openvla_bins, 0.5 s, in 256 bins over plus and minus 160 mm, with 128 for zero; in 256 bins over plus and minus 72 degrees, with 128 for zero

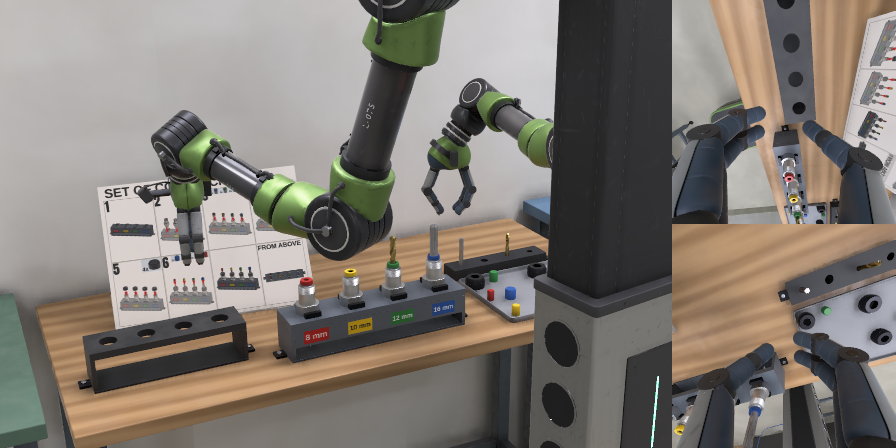R 240 -37 2050, 4 94 34, 99 -8 13, 21, tips 0 -20 146, 12 18 147, -12 18 146. L -256 47 1724, 4 94 34, -14 -33 93, 41, tips 0 29 145, 12 -28 147, -12 -29 147. Base. Camera 1690, -3 -94 -35

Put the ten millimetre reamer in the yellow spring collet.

149 163 172 128 124 126 42 128 128 128 128 128 128 128 128 128 128 128 128 128 128 128 83 128 128 128 128 128 128 128 128 128 128 128 128
